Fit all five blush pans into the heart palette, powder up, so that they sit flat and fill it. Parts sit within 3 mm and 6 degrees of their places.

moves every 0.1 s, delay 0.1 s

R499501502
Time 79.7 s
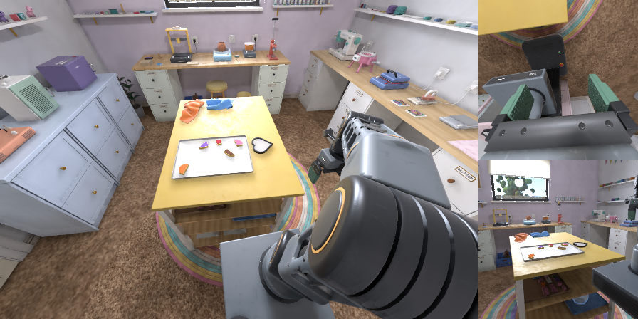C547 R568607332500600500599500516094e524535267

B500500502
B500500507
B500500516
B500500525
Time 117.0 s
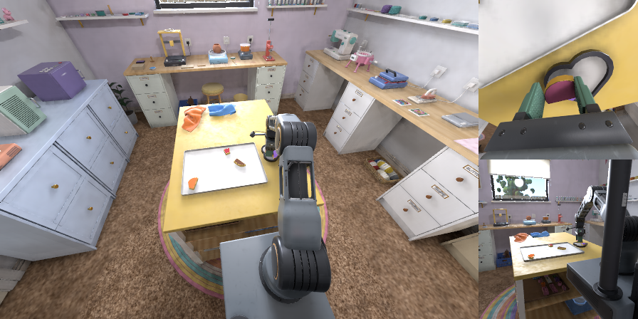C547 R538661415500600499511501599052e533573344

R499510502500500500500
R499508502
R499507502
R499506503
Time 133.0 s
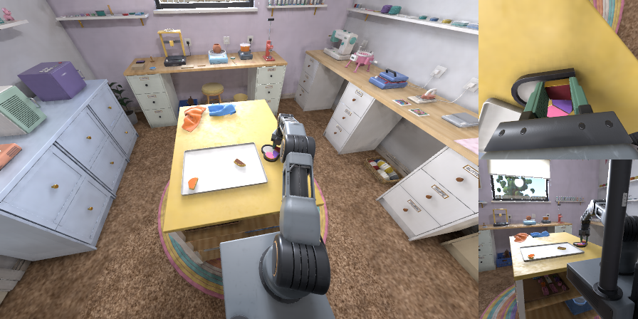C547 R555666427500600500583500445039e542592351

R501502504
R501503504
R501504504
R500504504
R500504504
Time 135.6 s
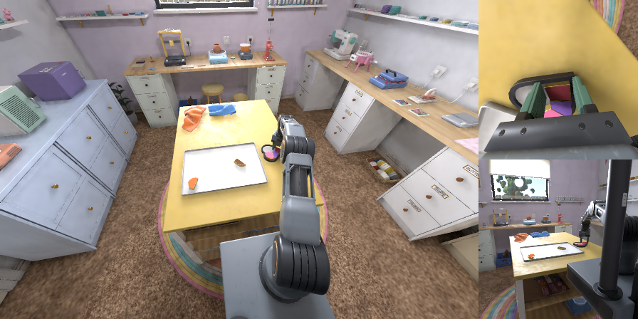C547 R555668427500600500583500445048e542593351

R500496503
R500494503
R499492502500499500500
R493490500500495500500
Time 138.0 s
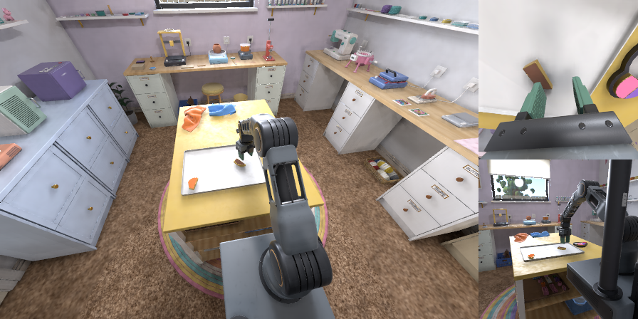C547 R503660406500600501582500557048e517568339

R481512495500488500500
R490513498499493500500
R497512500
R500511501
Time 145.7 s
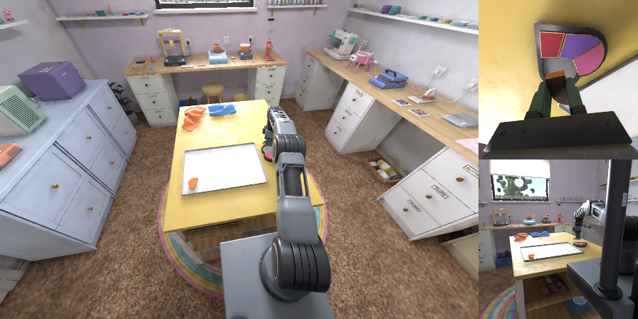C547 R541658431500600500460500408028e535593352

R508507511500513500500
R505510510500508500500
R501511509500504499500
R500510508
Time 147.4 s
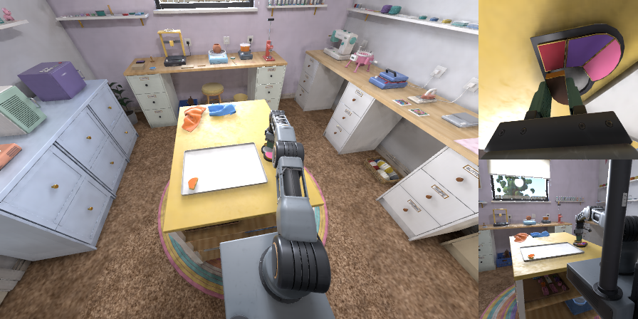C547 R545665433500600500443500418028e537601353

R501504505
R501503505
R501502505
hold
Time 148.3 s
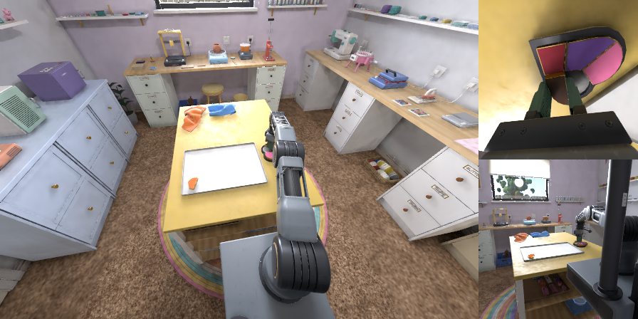C547 R545667432500600500443500418028e537601353

R501504505
R501505505
R500504505
R500504506
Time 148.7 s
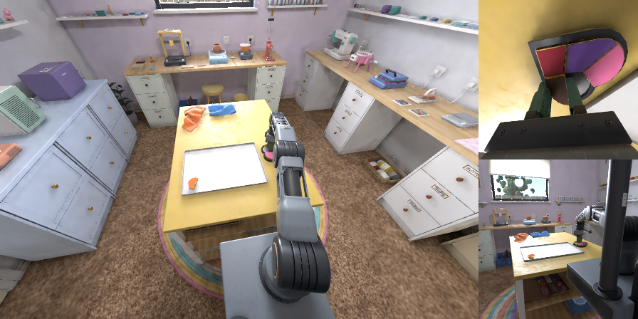C547 R545668432500600500443500418028e537601353

R500504506
R501504506
R501503506
hold
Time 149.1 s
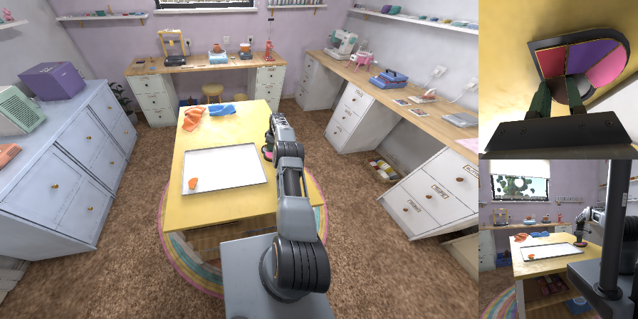C547 R545668432500600500443500418028e537602354

R501502506
hold
R501502506
hold
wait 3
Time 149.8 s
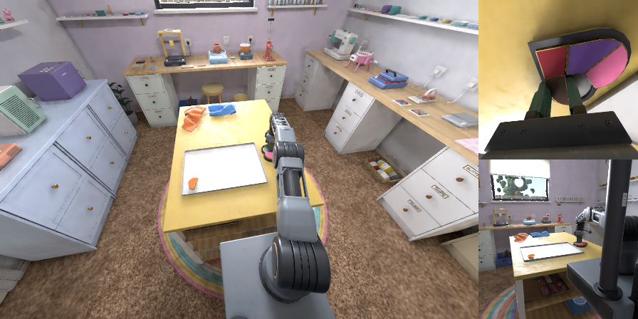C547 R546668433500600500443500418028e537602354

R500502507
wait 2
R500502506500500500515
R500502506500500500510
hold
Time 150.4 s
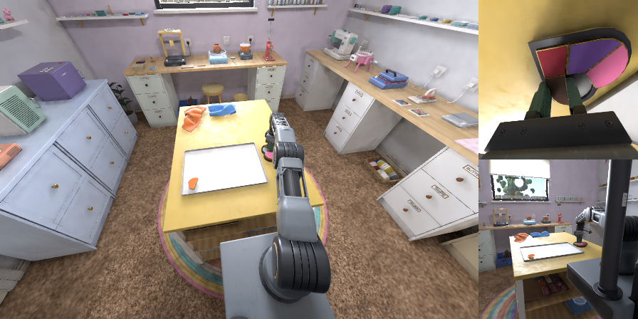C547 R545668433500600500443500418028e537603354

hold
hold
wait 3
R501500506
R501498507
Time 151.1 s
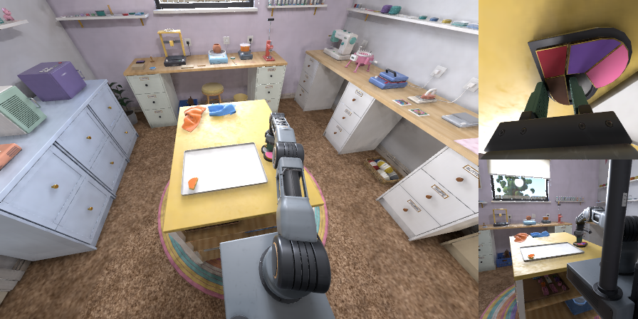C547 R545669433500600500443500418038e537603354

R501496506
R500495506
R500493505
R498492504499499500500
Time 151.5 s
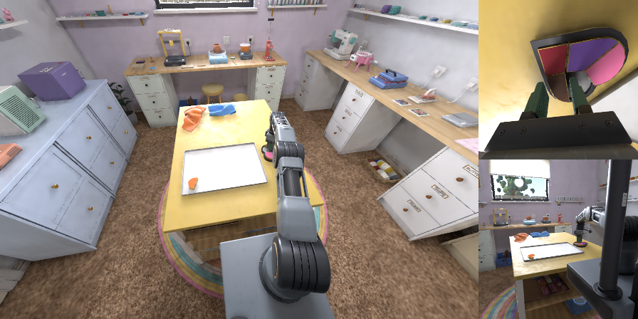C547 R546666433500600500443500418038e537602354

R490490499499495500500
R480489493499490500500
R471490486500485500500
R466493481500482500500
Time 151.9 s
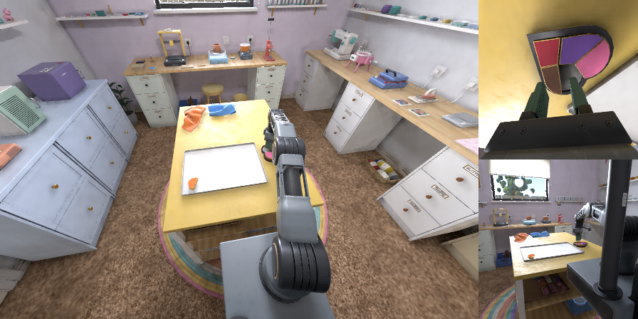C547 R541662430500600499449500414038e535594352

R463496480500481500500
R462500480499481500500
R462502482499481500500
R462501482499481501518
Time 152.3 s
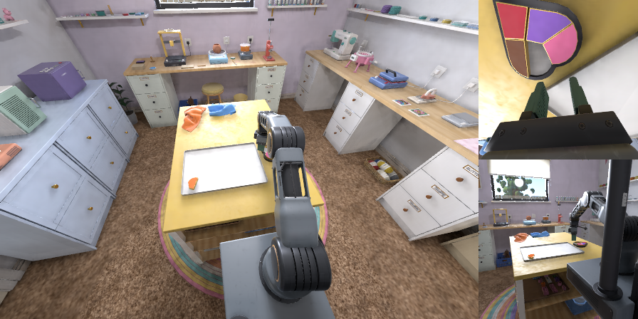C547 R526659422501600500473500404038e528579347

R463501481499481501500
R463501480500481500500
R464502480500481500500
R466501481500481500500
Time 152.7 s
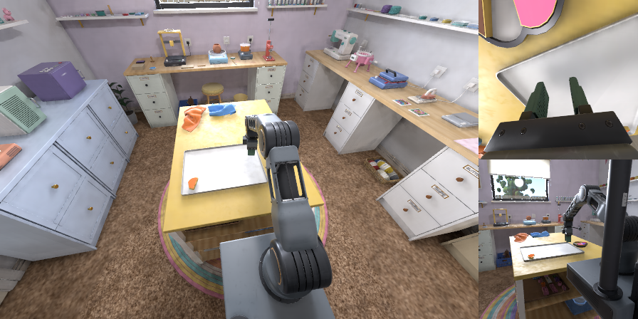C547 R511659413500600500501500400039e520572342

R467502481499481501500
R465502481499481501500
R464502480500481500500
R464501480500481500500
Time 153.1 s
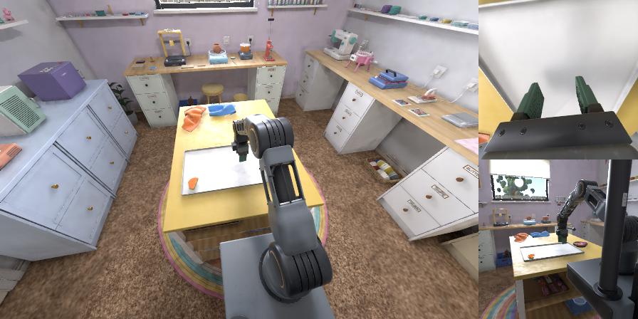C547 R496659404500600499529499404056e514567338

R464501480500481500500
R463502480500481500500
R462501480500481500500
R462500480499481501500
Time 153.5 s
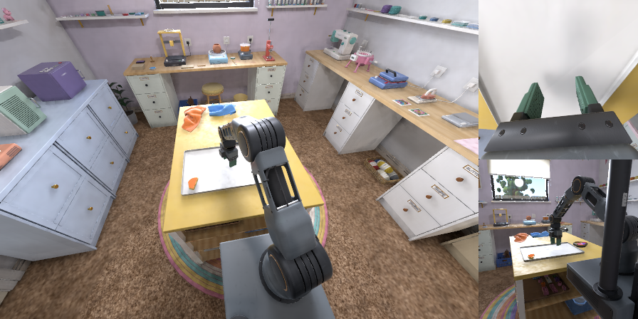C547 R481660395500600500554500416056e507564333

R462501481499481501500
R462503481499481500500
R462504481500481500500
R463504482500481500500
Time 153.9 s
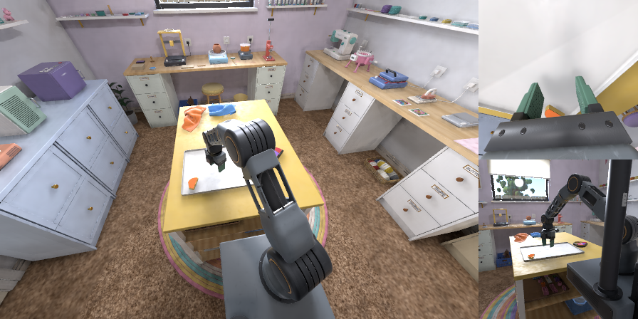C547 R465659386500600500575500434056e499564329

R463503481500481500500
R463503480500481500500
R463503480500481501500
R465504481500481501500
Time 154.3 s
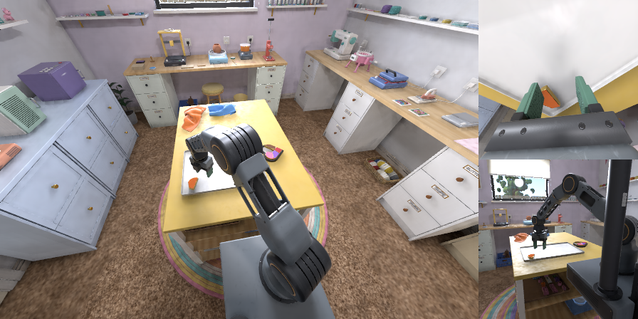C547 R450660377501600500591500458056e492565325

R470508484500484500500
R477512488500488500500
R486514494499493500500
R492513498
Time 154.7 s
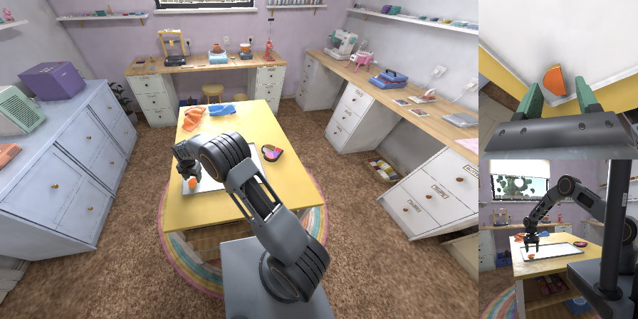C547 R437663370500600501598500480056e486568322

R497511500500499500500
R498510501
R499508502
R499507502
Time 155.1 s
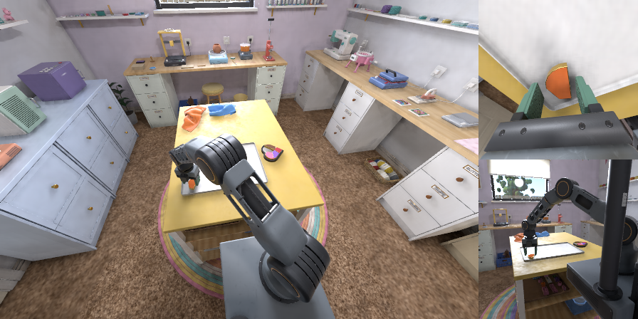C547 R435667369500600500599500483056e483570323

R499506502
R499505501
hold
hold
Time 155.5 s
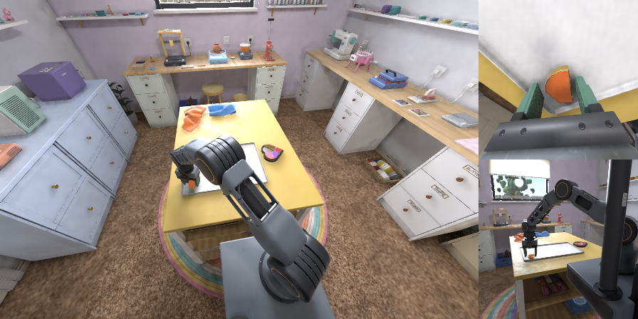C547 R435669369500600500599500483056e483572323

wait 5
R498502501
R498502501500500500496
hold
hold
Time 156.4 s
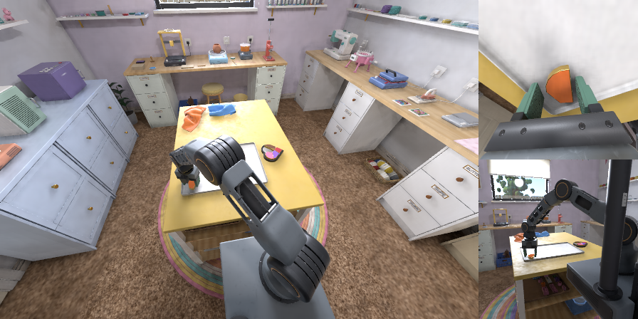C547 R435669369500600500599500483056e483572323

hold
R500502502500500500496
hold
R499501502499500500496
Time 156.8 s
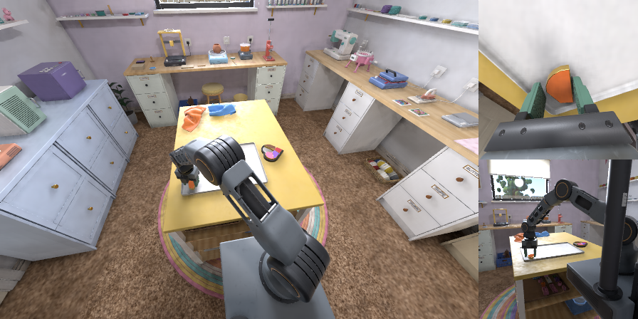C547 R435669369500600501599500483048e483572323

R499501501
R499502501500500500496
hold
R499501502500500500496
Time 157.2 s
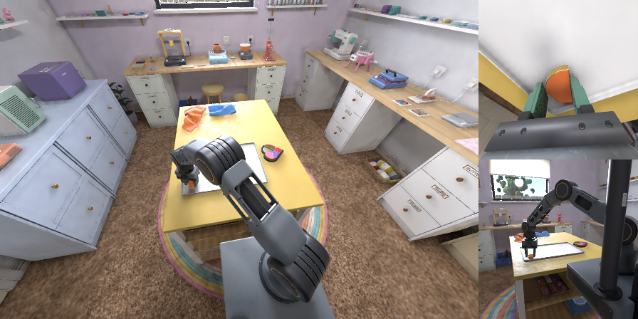C547 R435669369500600500599500483041e483572323

hold
hold
hold
R499500502
R500499502
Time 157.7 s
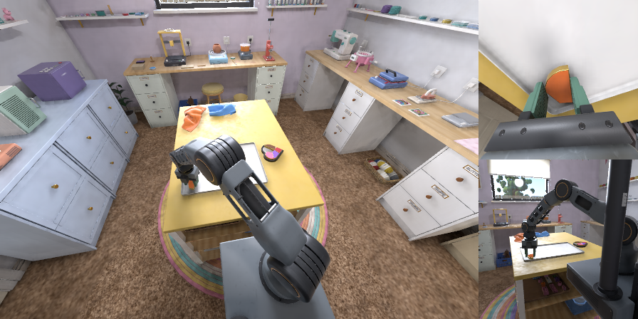C547 R435669369500600500599500483041e483572323

R500497502
R500496501
R500495501
R500496501
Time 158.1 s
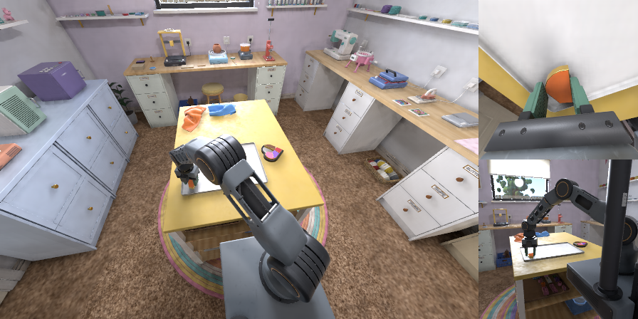C547 R435667369500600500599500483041e483571323

hold
hold
hold
R500499501
R500496501
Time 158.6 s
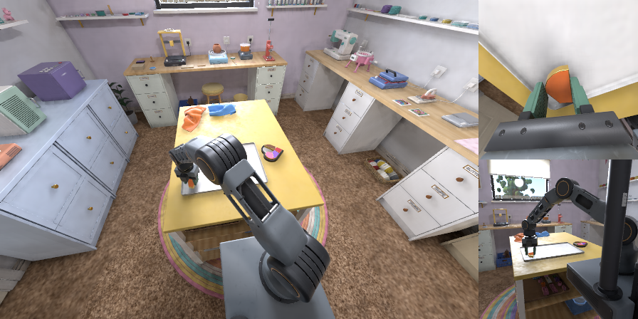C547 R435666369500600500599500483041e484570323

R499492501
R500491503500499500500
R508490508500497500500
R518490514500494500500
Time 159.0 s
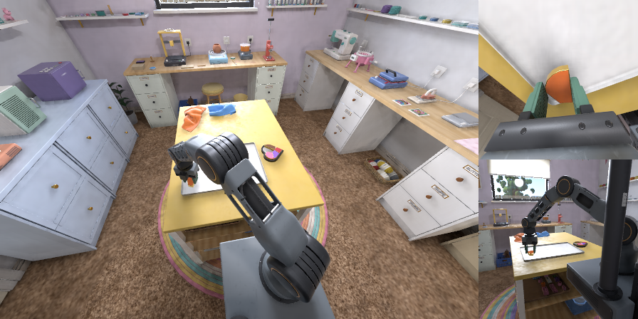C547 R436662369500600500599500484041e485568322

R530492520500490500500
R538494524500488500500
R543497525499487500500
R544498524500486499500
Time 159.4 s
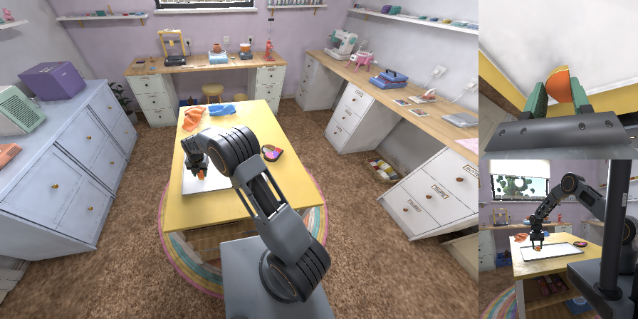C547 R449659377499600500600501498041e491564324

R542499525500486499500
R542499526500487499500
R542500527500487500500
R542500526500486500500
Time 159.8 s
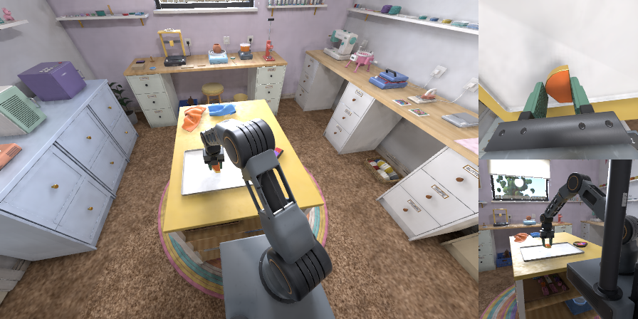C547 R468658387500600500598500518041e500563328

R543499525500486499500
R544499525500487499500
R544500525500487500500
R543500526500486500500
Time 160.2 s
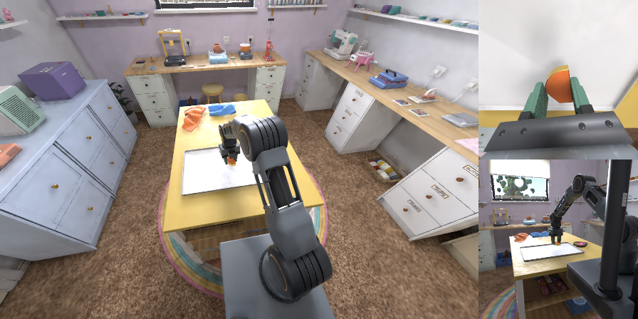C547 R486657396500600500593500537041e508563333

R542501527500486499500
R542502528500487499500
R543503528500487500500
R544503527500486500500
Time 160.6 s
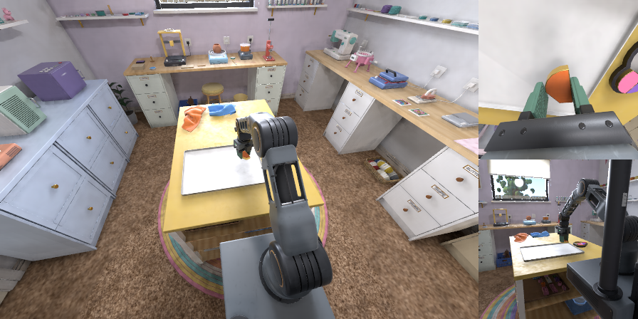C547 R504657407500600500583500555041e517566338

R544502527500486500500
R544502527500487500500
R543503528500487500500
R541504527500487499500
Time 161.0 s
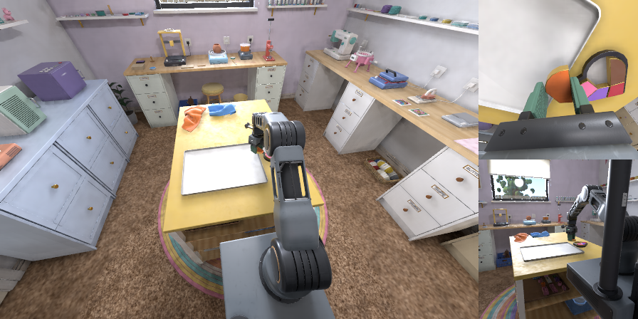C547 R523657417500600499571501571041e525573343

R534506524501488499500
R527508520501491500500
R517510515500495500500
R509510510500498500500
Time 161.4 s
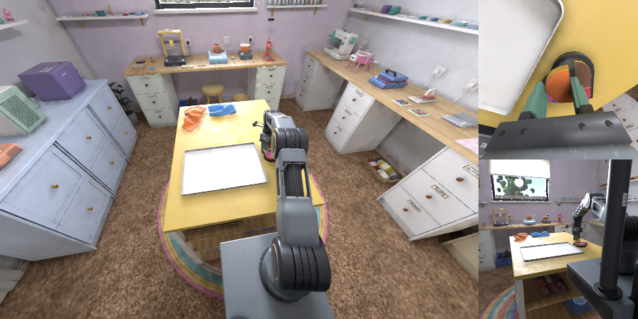C547 R537659425500600500559500581041e532582348

R503509506
R501507503
R500506503
hold
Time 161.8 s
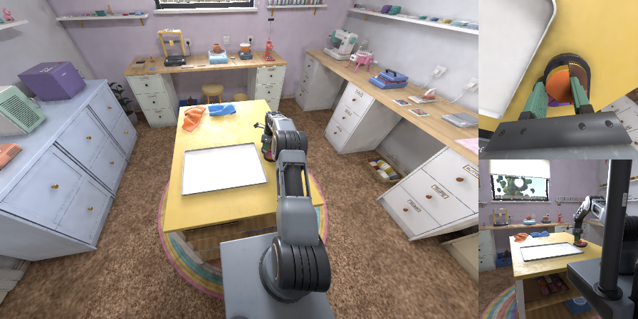C547 R538662426500600500558500581041e534586350

hold
R499502503
hold
hold
R500502504500499500500
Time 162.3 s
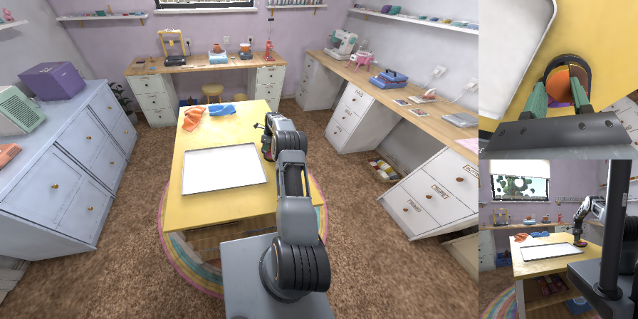C547 R538663426500600500558500581041e533586350

R501504505
hold
R500504504
R499504504
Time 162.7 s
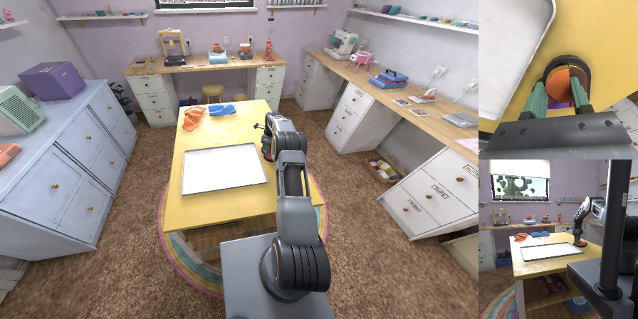C547 R538664427500600500557500582041e534587350

R499505504
R500505503
R500505503
R501504503
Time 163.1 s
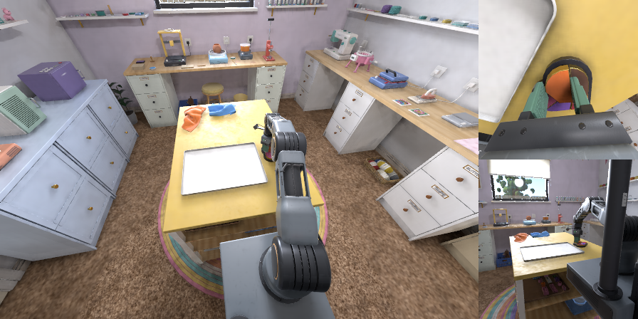C547 R538665427500600500557500582041e533588350

R501504503
hold
R500503503
hold
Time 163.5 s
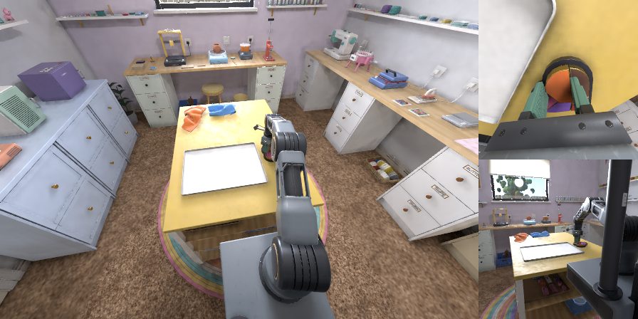C547 R538666426500600500557500582041e534588351

R501502503
R501502503
hold
hold
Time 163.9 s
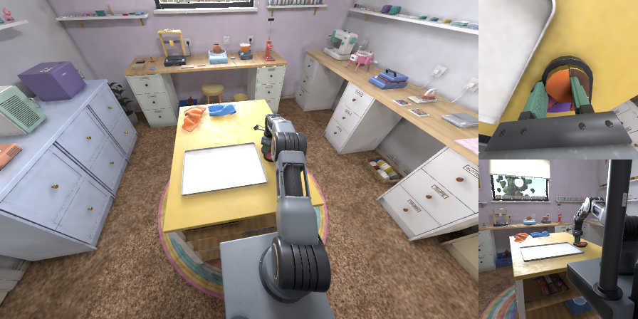C547 R538666426500600500557500582041e534588351

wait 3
R501502503
R501502502
R501502503
hold
R500503504
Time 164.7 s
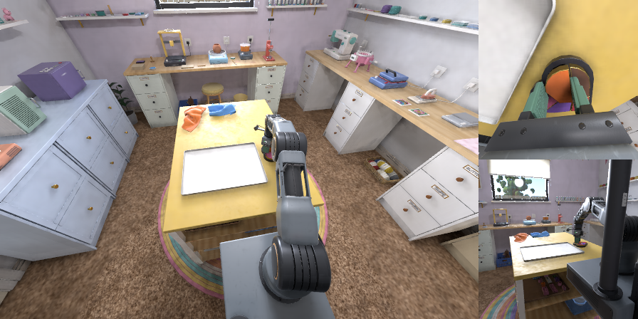C547 R539666426500600500557500582041e534588351

hold
R500502503
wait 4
R501502504
hold
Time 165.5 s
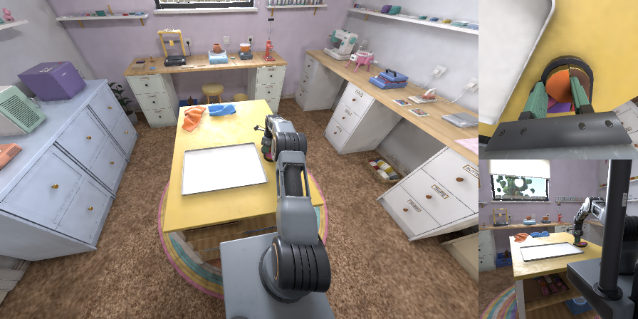C547 R539667426500600500557500582041e534588351

hold
hold
R500502503500500500514
R500502503500500500508
hold
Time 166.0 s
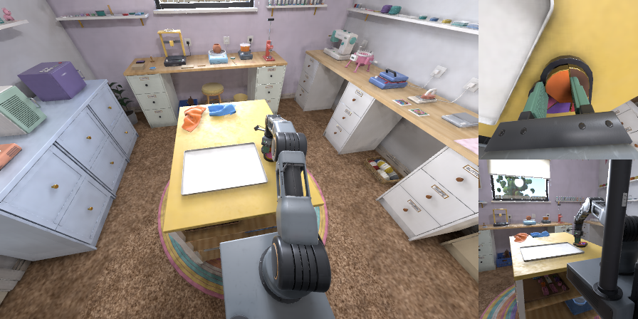C547 R539667426500600500557500582041e534589351

hold
hold
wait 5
R500502504
hold
